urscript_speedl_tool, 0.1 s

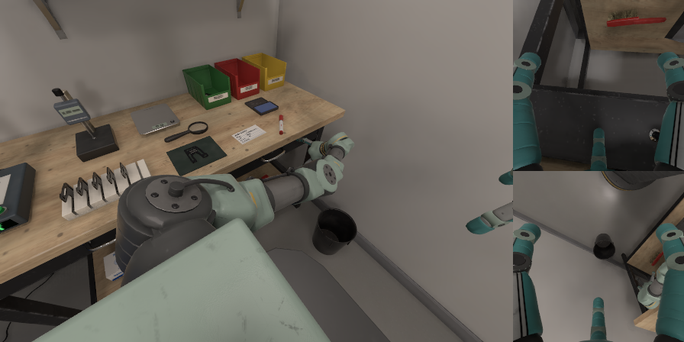R 372 226 122, 0 100 0, -58 0 82, 142, tips 0 -82 147, 71 41 147, -71 41 147. L 240 611 680, -27 75 61, -51 43 -75, 142, tips 0 83 146, 71 -41 147, -74 -42 146. Camera 617, 0 73 68, 100 0 0

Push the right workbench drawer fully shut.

speedl(in_tool([0.000, 0.003, 0.000, 0.00, 0.00, 0.00]), a=5) # right
rq_move(0) # right
set_thumb([0.000, 0.000, 0.000]) # right
set_index([0.000, 0.000, 0.000]) # right
set_middle([0.000, 0.000, 0.000]) # right
speedl(in_tool([0.003, 0.001, 0.003, 0.00, 0.00, 0.00]), a=5) # left
rq_move(0) # left
set_thumb([0.000, 0.000, 0.000]) # left
set_index([0.000, 0.000, 0.000]) # left
set_middle([0.000, 0.000, 0.000]) # left
